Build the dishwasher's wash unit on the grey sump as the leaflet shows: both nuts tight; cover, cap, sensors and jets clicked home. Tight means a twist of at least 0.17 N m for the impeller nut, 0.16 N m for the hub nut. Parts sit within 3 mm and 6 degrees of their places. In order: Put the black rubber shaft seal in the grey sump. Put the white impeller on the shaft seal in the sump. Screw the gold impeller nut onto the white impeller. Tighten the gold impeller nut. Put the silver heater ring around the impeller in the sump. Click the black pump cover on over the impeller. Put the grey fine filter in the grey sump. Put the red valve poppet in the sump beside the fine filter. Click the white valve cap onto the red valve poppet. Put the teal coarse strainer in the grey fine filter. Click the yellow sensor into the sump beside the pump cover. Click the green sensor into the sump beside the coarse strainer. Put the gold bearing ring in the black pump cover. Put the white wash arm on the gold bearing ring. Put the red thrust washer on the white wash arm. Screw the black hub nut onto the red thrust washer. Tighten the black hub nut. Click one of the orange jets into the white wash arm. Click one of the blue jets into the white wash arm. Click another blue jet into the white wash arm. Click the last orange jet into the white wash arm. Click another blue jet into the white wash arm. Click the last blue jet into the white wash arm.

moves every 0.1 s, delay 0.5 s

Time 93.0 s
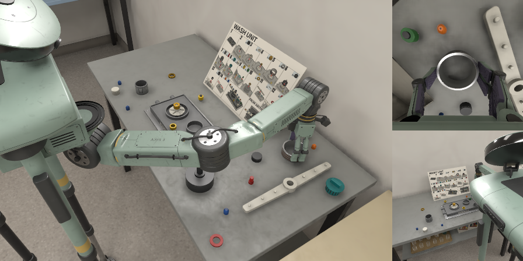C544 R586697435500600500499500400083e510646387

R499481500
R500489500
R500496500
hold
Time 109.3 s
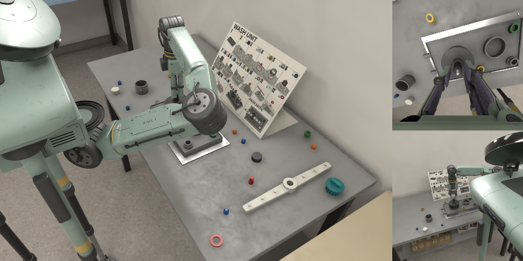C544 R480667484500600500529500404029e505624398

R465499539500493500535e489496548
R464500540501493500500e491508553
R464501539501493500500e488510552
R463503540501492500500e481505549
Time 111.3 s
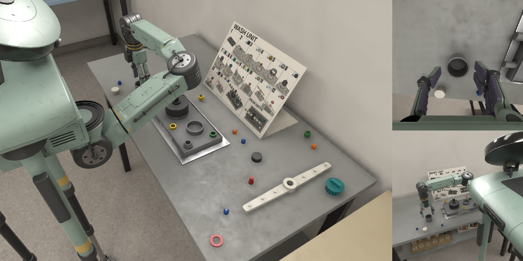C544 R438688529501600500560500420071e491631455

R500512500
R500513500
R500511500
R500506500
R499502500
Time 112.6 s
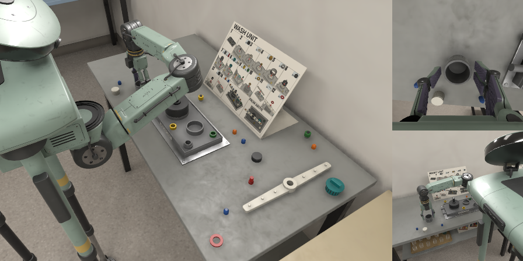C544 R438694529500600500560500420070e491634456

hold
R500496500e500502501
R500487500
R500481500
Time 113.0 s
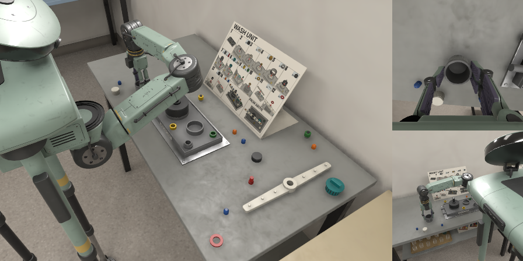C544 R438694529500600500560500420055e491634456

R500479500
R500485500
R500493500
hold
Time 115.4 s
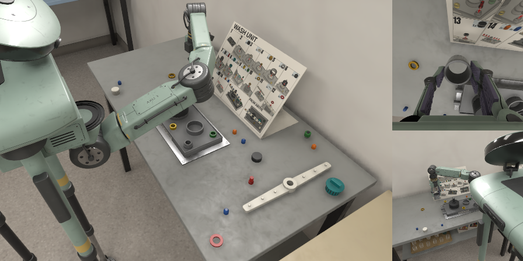C544 R502677529500600500560500420054e500632440

R487496449
R486496449
R486496448
R485496448
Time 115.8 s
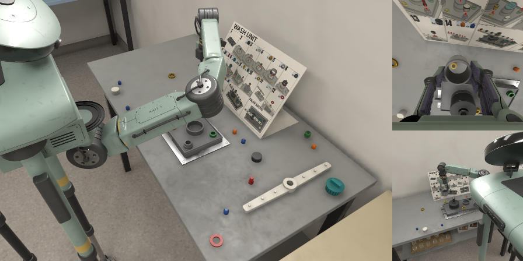C544 R510675509501600501560500420054e506631420

R486497449e492505454
R487504454e492510458
R490512462
R493518476
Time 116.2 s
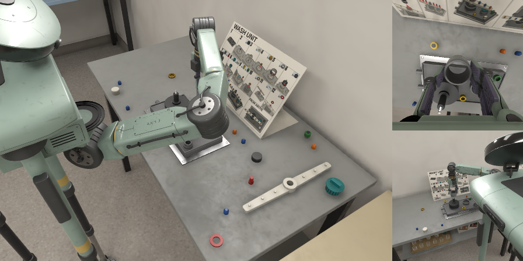C544 R505673487501600501560500420054e507630398

R496520489
R499514498
R500506500
hold
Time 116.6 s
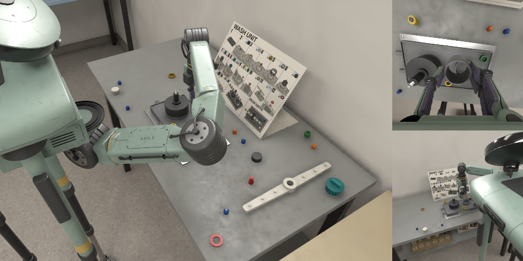C544 R500672465501600501560500420054e503632377

hold
hold
R500501500
R499503500
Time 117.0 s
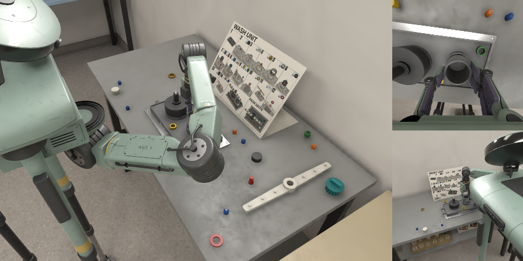C544 R498680459500600500560500420054e502636370

R499504500
R500504500
R500504500
R500504500
R500503500
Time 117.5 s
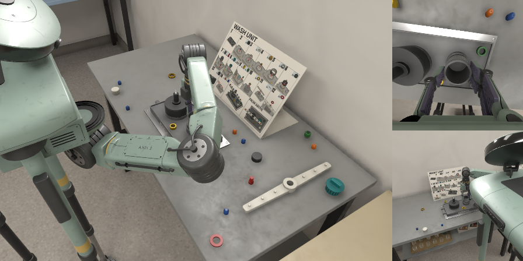C544 R498680459500600500560500420054e502636370

hold
hold
hold
R500507500
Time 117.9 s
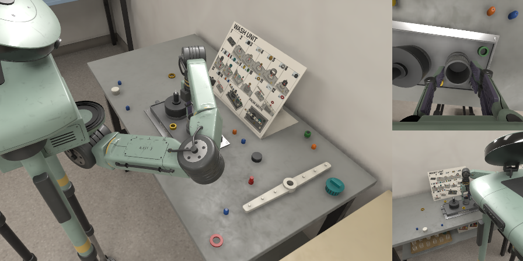C544 R498682459500600500560500420054e502637370

R500514500
R500510500
hold
hold
R500501500500500500514
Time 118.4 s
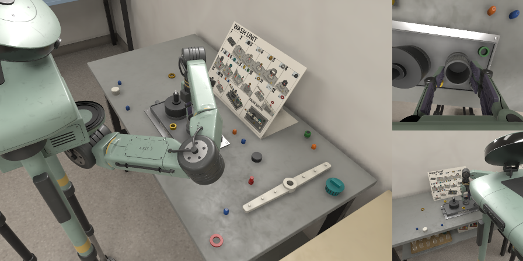C544 R498683459500600500560500420054e503638370

R500501500500500500509
hold
hold
R500493499
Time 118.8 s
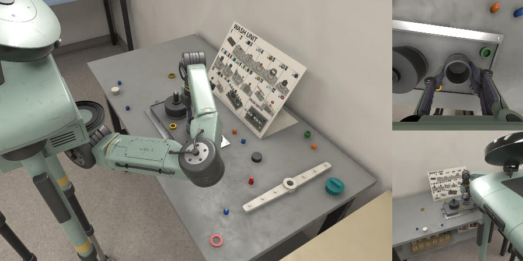C544 R498686459500600500560500420054e503639369

R501482499
R506471493
R514464483e485474486
R523469472499500500465e481477476
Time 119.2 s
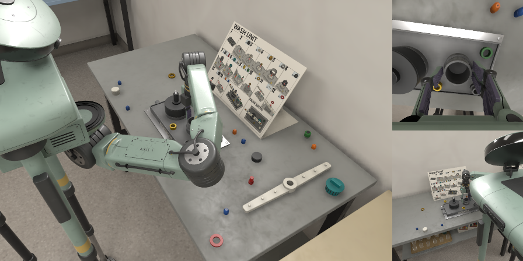C544 R498687459500600500560500420063e503639369

R531481463
R535494459500500501500e481499469
R537499457e477496468
R536499456
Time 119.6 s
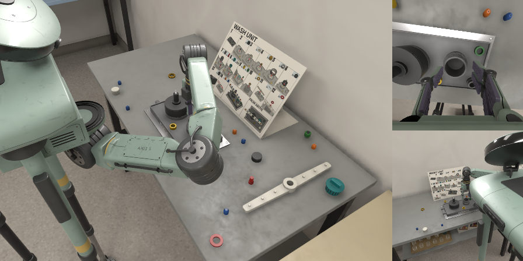C544 R499678456500600500560500420063e502636368

R535500458
R536501458e484500481
R536501457e482492484
R535503457e487498487
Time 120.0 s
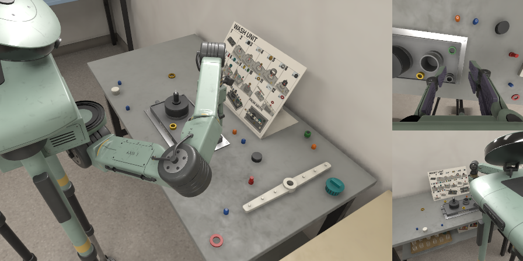C544 R513671440499600500560501420045e493631357

R534510459
R529523466
R520538477
R511542488
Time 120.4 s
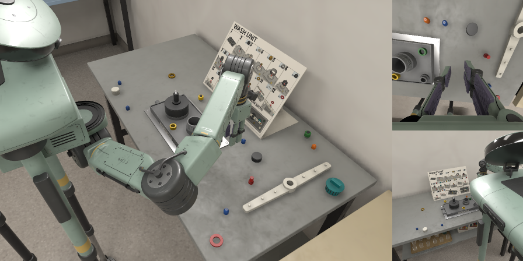C544 R531670419499600500560501420028e484630345

R504536496
R500522500
R499509501
hold
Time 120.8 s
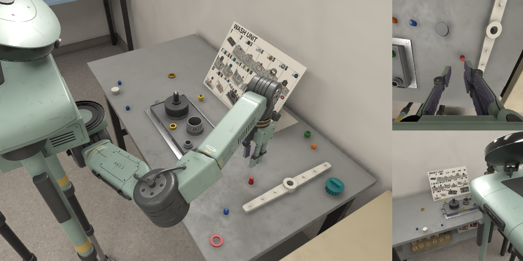C544 R542677405499600501560501420028e482634341

R500500500
hold
R500504501
R500511502
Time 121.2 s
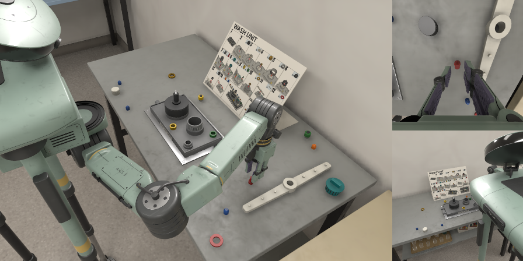C544 R544690403499600500560500420028e482641339

R500513502
R500509501
hold
R500501500
R500500500500501500478
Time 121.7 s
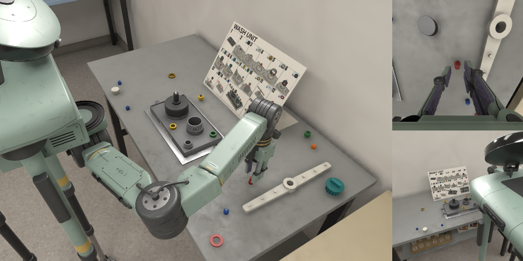C544 R544691403500600500560500420028e482642339

hold
hold
hold
hold
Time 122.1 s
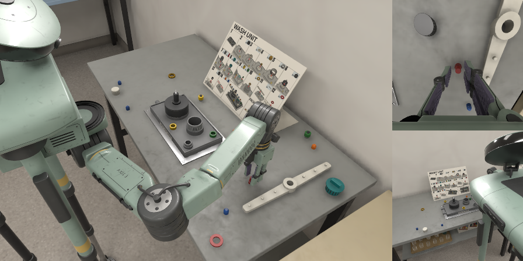C544 R544695404500600500560500420028e482644338

hold
hold
hold
R500499500
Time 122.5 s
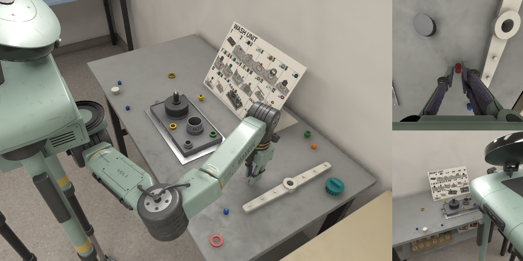C544 R544695404500600500559500419013e482644338

R500491500
R500483500
R500480500
R500482500
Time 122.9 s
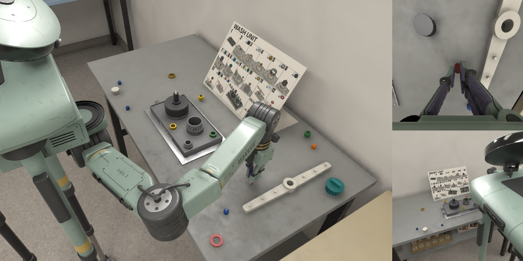C544 R544695404500600500559500419011e482644338

R500489500
hold
hold
R496494502
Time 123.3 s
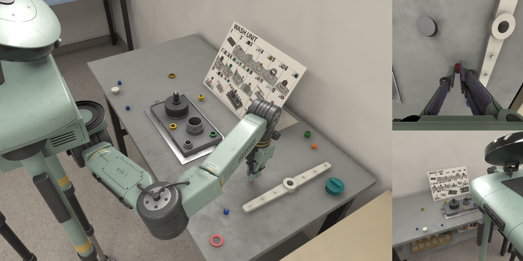C544 R544691404500600500559500419011e482642339

R490487506
R479486514
R468490522500499500500
R462491525
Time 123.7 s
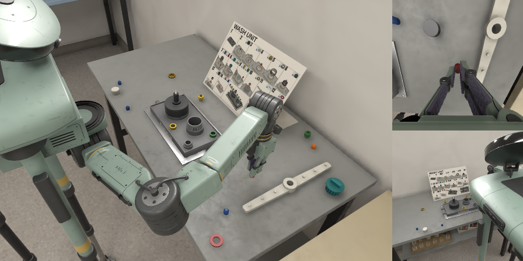C544 R544686404500600500559500419010e482639339

R460490526
R458490527
R459491527
R460491527
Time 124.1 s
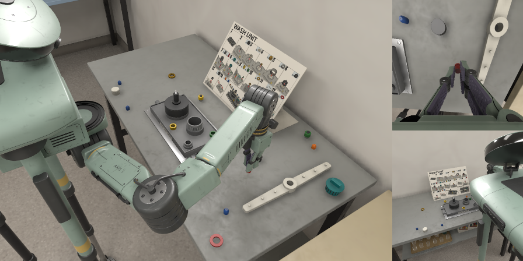C544 R539682407500600500559500419011e481637339

R459491528
R460491527
R461492526
R465500523
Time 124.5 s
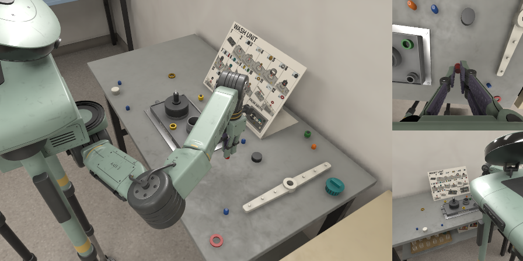C544 R522678418501600500560499420011e479632340

R471510519
R483517512
R494518505
R499512501
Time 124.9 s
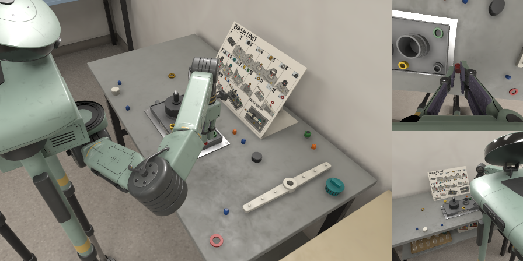C544 R504674430501600499560499420010e480626344

R500505500
hold
hold
hold
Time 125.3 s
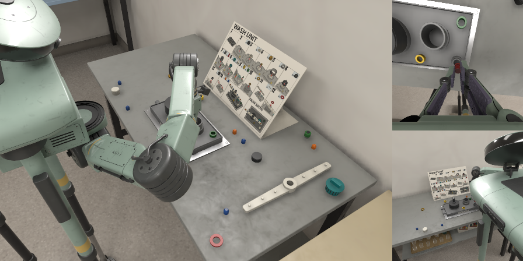C544 R492677438500600499560499420010e483623348

R500502500
R500503500499500499500
R500503500
R500503500
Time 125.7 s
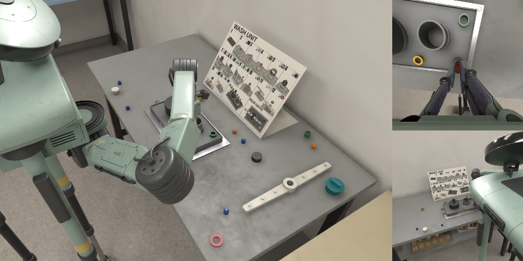C544 R492680438500600500560500420010e484624348

R500505500
R500505500
R500503500
hold
hold
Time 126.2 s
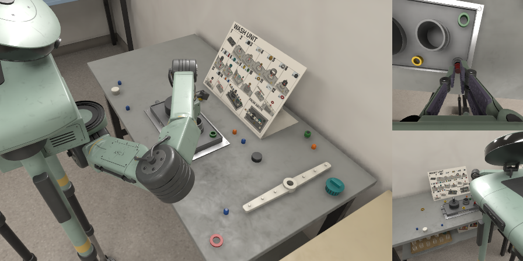C544 R492681438501600499560499420010e484624349

R500508500e503507499
R500515500501500501500
R500512500
hold
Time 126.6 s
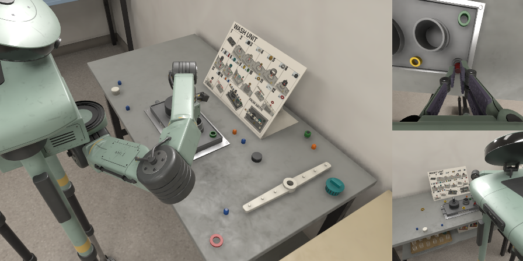C544 R492683438501600499560499420010e484624349

hold
R500500500500500500514
R500500500500500500510
hold
